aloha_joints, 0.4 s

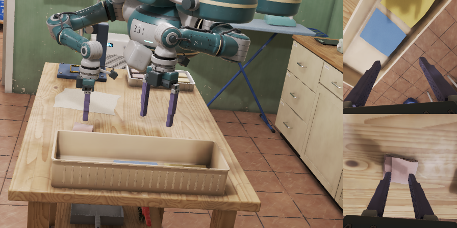R joints 63 39 -90 120 -117 86 -51, 259 -111 69, 2 1 -100, 73 69 2, 35. L joints 93 51 -85 81 91 -98 30, 393 282 227, 0 0 -100, 0 100 0, 80. Torso joints 653. Camera 1497 1075 752, -78 -52 -35, -60 79 14
[1.630, 0.892, -1.487, 1.414, 1.588, -1.705, 0.525, 1.00, 1.105, 0.675, -1.563, 2.095, -2.043, 1.497, -0.897, 0.44, 0.653]

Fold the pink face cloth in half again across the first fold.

[1.630, 0.891, -1.487, 1.413, 1.587, -1.705, 0.524, 1.00, 0.997, 0.731, -1.624, 2.217, -2.255, 1.405, -0.798, 0.53, 0.653]
